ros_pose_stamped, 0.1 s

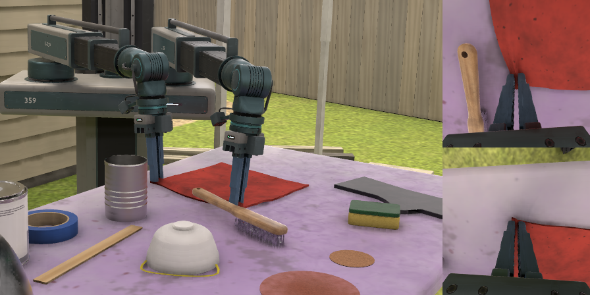R 590 168 17, 11 8 -99, -74 67 -3, 4. L 750 338 17, 10 -9 -99, -73 67 -14, 5. Camera 2162 263 465, -97 3 -23, 2 100 3
right_pose: {position: {x: 0.5895, y: 0.1676, z: 0.0174}, orientation: {x: -0.406, y: 0.911, z: 0.012, w: 0.066}}
right_gripper: {position: 0.0044}
left_pose: {position: {x: 0.7499, y: 0.3378, z: 0.0171}, orientation: {x: -0.401, y: 0.914, z: -0.062, w: 0.027}}
left_gripper: {position: 0.0051}

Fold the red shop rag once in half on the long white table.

right_pose: {position: {x: 0.5865, y: 0.1690, z: 0.0239}, orientation: {x: -0.403, y: 0.905, z: 0.021, w: 0.136}}
right_gripper: {position: 0.0059}
left_pose: {position: {x: 0.7476, y: 0.3414, z: 0.0238}, orientation: {x: -0.399, y: 0.907, z: -0.125, w: 0.055}}
left_gripper: {position: 0.0068}
